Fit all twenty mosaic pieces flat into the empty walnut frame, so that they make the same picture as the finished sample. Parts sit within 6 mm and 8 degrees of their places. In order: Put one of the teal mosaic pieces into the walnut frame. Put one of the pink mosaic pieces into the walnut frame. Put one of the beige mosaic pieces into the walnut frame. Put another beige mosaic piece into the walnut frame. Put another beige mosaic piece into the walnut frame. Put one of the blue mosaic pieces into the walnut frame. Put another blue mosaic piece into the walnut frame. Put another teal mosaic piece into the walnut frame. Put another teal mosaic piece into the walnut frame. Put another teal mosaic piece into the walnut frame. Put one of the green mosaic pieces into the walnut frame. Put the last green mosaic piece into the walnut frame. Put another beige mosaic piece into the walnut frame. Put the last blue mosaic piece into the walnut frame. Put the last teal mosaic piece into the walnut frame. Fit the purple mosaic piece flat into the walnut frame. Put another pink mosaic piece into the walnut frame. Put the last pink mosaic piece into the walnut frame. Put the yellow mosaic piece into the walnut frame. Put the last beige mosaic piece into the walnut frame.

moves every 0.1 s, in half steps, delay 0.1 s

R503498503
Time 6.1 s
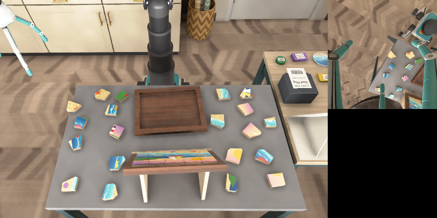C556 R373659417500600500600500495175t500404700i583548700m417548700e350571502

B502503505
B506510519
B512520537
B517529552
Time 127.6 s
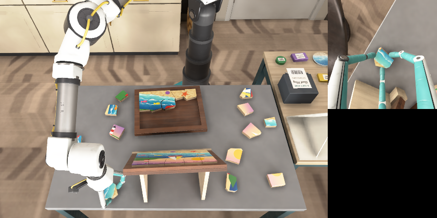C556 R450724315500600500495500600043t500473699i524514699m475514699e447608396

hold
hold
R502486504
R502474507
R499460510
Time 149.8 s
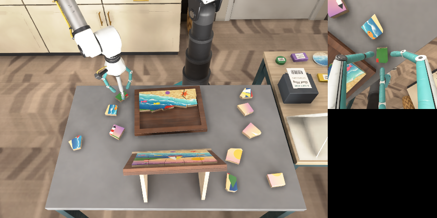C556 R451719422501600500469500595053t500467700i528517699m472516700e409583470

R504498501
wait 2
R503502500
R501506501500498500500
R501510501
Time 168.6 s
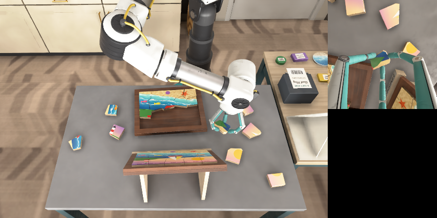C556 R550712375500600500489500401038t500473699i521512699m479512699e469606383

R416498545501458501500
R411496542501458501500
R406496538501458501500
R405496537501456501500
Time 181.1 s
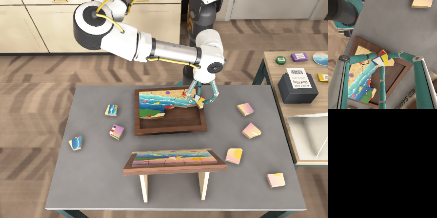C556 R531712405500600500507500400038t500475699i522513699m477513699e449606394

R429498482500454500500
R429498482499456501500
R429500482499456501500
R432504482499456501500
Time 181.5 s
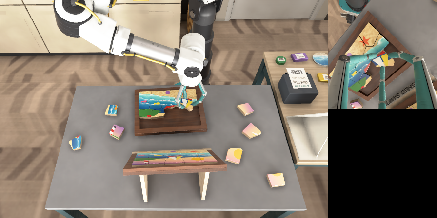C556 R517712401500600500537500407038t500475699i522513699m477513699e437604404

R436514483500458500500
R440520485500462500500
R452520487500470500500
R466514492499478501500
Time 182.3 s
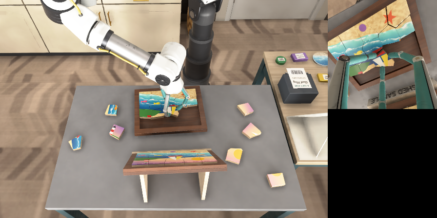C556 R505716397499600500560500420038t500475699i522513699m478513699e428603414

R502500504
R502504504500502500500
R502508504
R502508504
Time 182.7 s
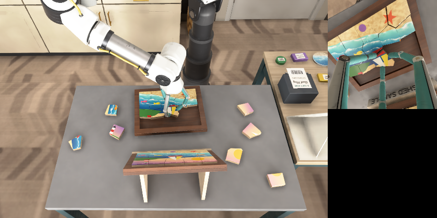C556 R505717397499600500559500420038t500475699i522513699m478514699e428603413

R499506507
R496500510
R496498510
hold
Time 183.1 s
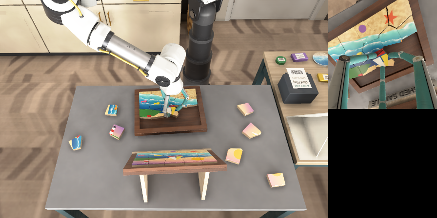C556 R504718398499600500559500420038t500475699i522513699m478514699e428603414

Rt500504499i492497498m507495498
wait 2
Rt500502500i496498499m504497499
Rt500499500i500499500m501500500
Ri501500500m499501500
Rt500498500i502501500m499501500
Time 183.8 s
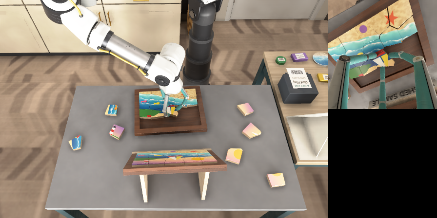C556 R504718398499600500560500420041t500475699i523514700m476515700e428603414

Rt500498500i502501500m498501500
Rt500497500i502502500m498501500
Rt500497500i501501500m499500500
Ri501500500
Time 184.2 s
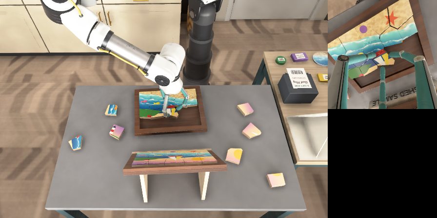C556 R504718398499600500559500420046t500471699i525515700m474516700e428603414

Rm500499500
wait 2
R501488501
R499478501
R490470499500508500500
R477470495500518500500t500499500i501501500m499500500
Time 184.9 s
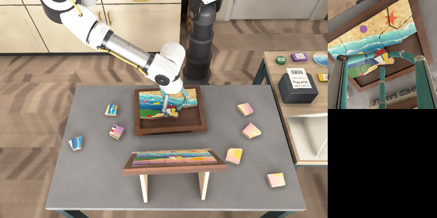C556 R504715398499600500559500419047t500470699i526515700m474515700e427603415

R461478488500530500500
R449486484500538500500
R442492483500542500500e465496563
R440496482500544500500t500499500m499501500
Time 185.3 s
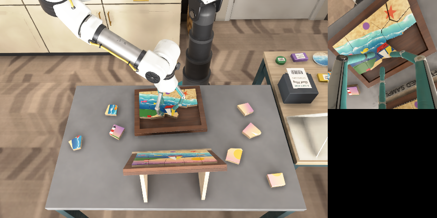C556 R497713395500600500544500410048t500470699i527516700m474515700e421601424

R440496482500544500500
R441498480500544500500
R441498480500542500500
R440498482499542501500t500499500i501500500
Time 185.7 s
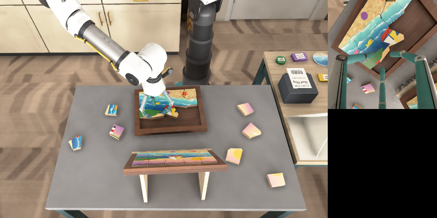C556 R486713391500600500518500402050t500469699i527516700m473516700e417600432

R440496482499544501500
R440496482499544501500
R440496482500544500500
R440498482500544500500i501501500m499501500
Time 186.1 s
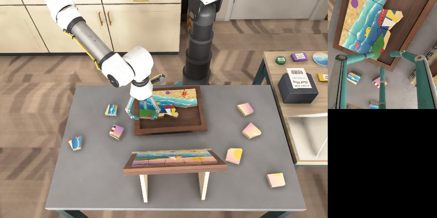C556 R474712387500600500488500401051t500468699i527516700m473516700e414599439

R441498480500544500500
R441498480500544500500
R441498480499542501500
R440496479499542501500t500499500i501500500m499500500
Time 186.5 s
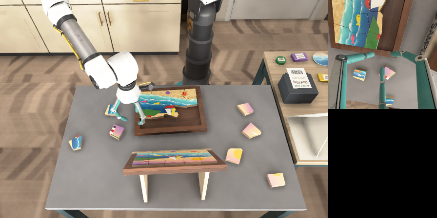C556 R464713383500600501463501407052t500468699i528516700m472517700e412598443

R439496480499544501500
R441496480500544500500
R440498482500544500500
R440498482500542500500t500499500i501501500
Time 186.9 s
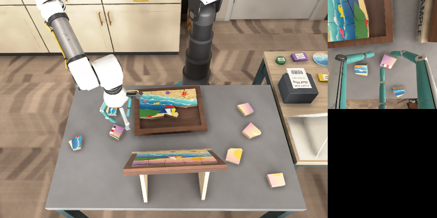C556 R454712380500600501442500419053t500467699i529516700m471517700e412597446

R440498482499542501500
R441498480499544501500
R441498480499544501500
R441498480500544500500
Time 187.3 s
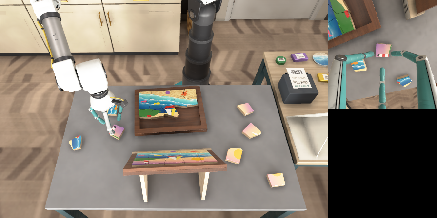C556 R442712375500600501420500439055t500466699i530517700m471517700e411596448

R441498480500542500500
R441498480500542500500m499501500
R441498480499544501500
R441498480499544501500
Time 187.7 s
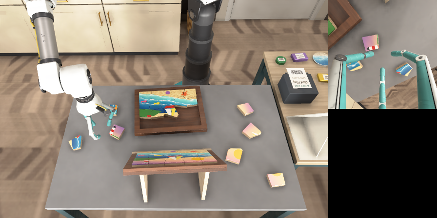C556 R431713371500600501407501462055t500466699i530517700m471517700e411596447

R441496480499544501500
R440498479500542500500
R440502479500542500500
R441510480499542501500
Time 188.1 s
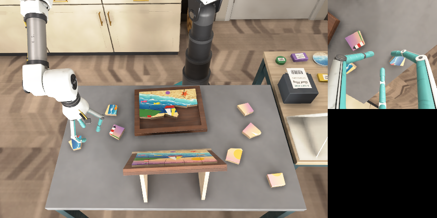C556 R422713368500600501401501485055t500466699i530517700m470517700e412596446

R446520482499542501500
R451526484499538501500
R463524487499530501500
R473518491499520501500
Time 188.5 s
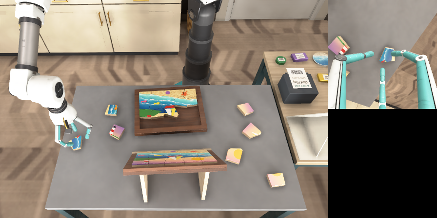C556 R412717364500600501400500509056t500466699i530517700m470517700e413598441

R487508496
Re499542504
R500498503500502500500
hold
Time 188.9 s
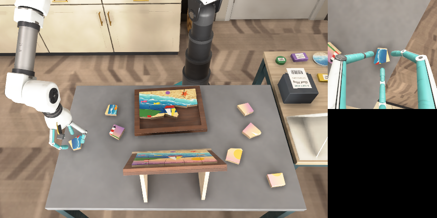C556 R409719363500600500401500516056t500466699i530517700m470517700e413598440

hold
R506500503
R506504503
R506510503
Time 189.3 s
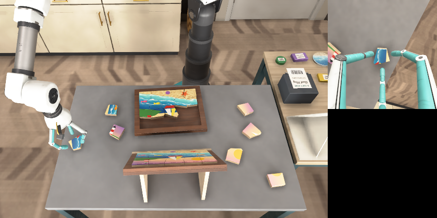C556 R409719363500600501401500516056t500466699i530517700m470517700e414598440

R504514501
R504516501
R506514503
R504512504
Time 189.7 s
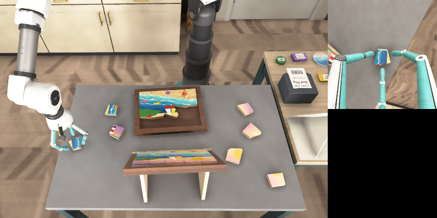C556 R410722363500600501401500516056t500466699i530517700m470517700e414599438

R503506503
hold
R503498503
hold
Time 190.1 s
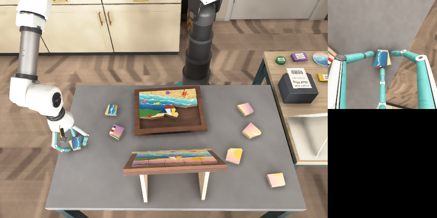C556 R410724363500600501401500516055t500466699i530517700m470517700e414599437

Rt500505500i495497500m505497500
hold
Rt500505500i495497500m505497500
Rt500505500i496498500m504497500
Rt500504499i495497498m505497498
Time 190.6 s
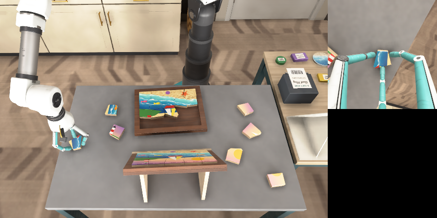C556 R410724363500600501401500516042t500473699i524514700m476514700e414599437

Rt500501500i498499500m502499500
Rt500503499i496497499m505497499
Rt500506499i493496499m507496499
Ri493496498m507496498
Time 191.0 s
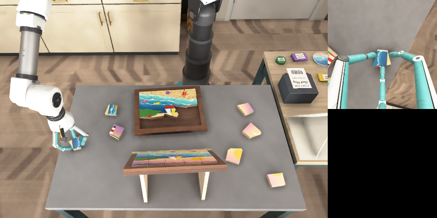C556 R410724363500600501401500516040t500474699i523513700m478513700e414599437

Ri493496498
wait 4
R504496504
hold
hold
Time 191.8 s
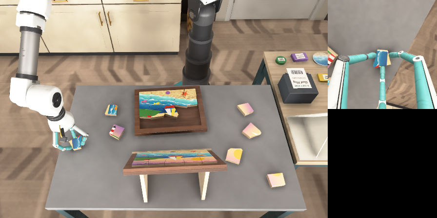C556 R410724363500600501401500516039t500474699i523513699m478513700e414599438

hold
R503486503
R503476503
R507462504500498500500
R513454507500496500500
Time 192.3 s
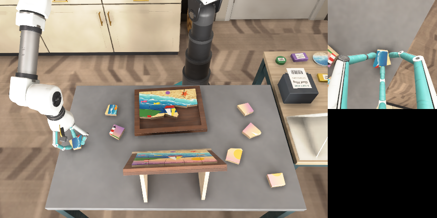C556 R410722363500600500401500516039t500474699i523513699m478513700e414598439

R530450512500490500500
R547452517500484500500i494495498m506496498
R571460524500476500500e494494521
R589472529500470500500e495498517
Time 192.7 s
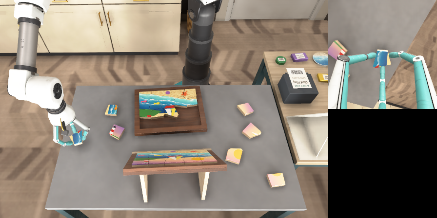C556 R417713365500600500400500507039t500474699i523513699m478513699e412595444

R601484533500466500500
R607492535501464499500
R609496537501462499500
R610496535501462499500
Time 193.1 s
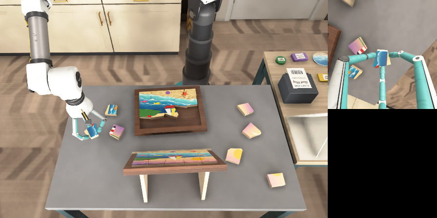C556 R435711371500600500401500486039t500474699i523513699m478513699e412594446

R610496535500462500500e505504483
R610496535500462500500e506508479
R608496534500462500500e508510474
R608496534501462499500e509510470
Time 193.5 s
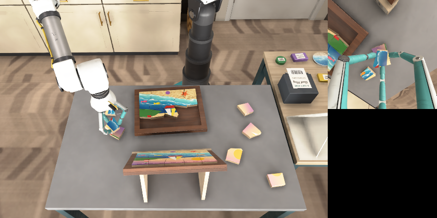C556 R452711377500600500406499466039t500474699i523513699m478513699e412594444

R609498537501462499500
R609498537501462499500
R609498537501462499500
R609498537501462499500
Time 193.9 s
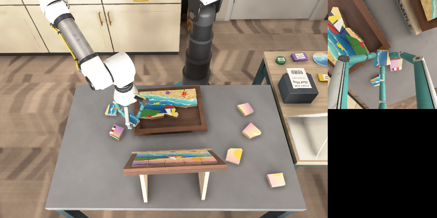C556 R470711383500600500417500445039t500474699i523513699m478513699e415596437

R609498537500462500500
R607498538500462500500
R609498537500462500500
R606498537500462500500
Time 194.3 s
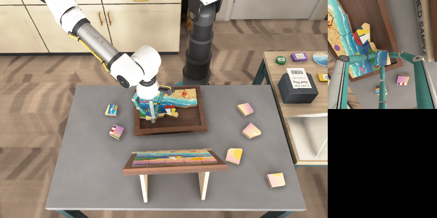C556 R489711389500600500432500427039t500474699i523513699m478513699e420599426

R607500535500462500500
R601504535501464499500m505495499
R589514532501470499500
R571522526500476500500e549520439
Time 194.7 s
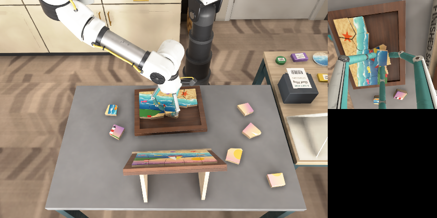C556 R507712395500600500450500414039t500474699i523513699m478512699e429605412

R551522518500482500500
R537516513500488500500
R519510509500494500500
hold
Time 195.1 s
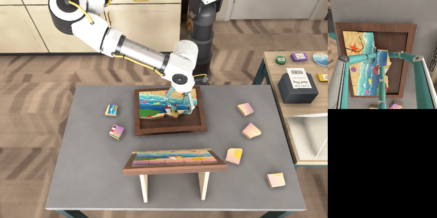C556 R516716398499600501459500409039t500474699i522513699m477512700e436607405

Ri495494498m506497498
hold
hold
hold
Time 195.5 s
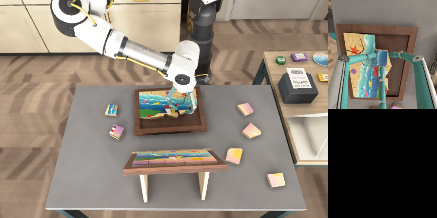C556 R516716399500600501460500409039t500473699i523512699m478513699e436607405

hold
R499498501m504496499
hold
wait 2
R500502503
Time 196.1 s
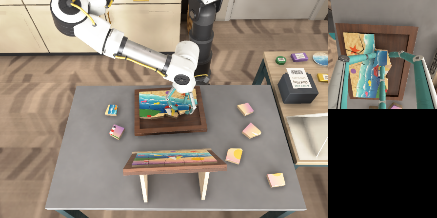C556 R516716398500600501460500409039t500473699i523512699m478512699e436607405

R500506503
R500508503500502500500i494496499
R502508504
R496504507
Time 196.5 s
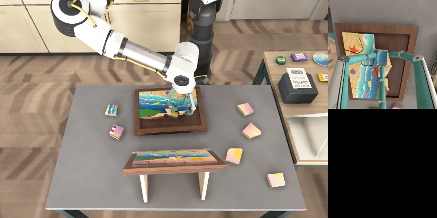C556 R516718399500600501459501409039t500473699i523513700m478512699e436607405

R490502513
R489498512
hold
hold
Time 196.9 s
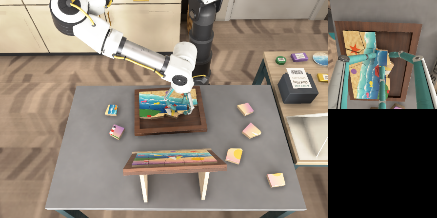C556 R514718400500600500459500409039t500474699i523513700m478512699e435607406

hold
Rt500505499i495496499m503497499
Rt500502500i498499500m501499500
Rt500499500i501500500m499500500
Rt500499500i501501500m499501500
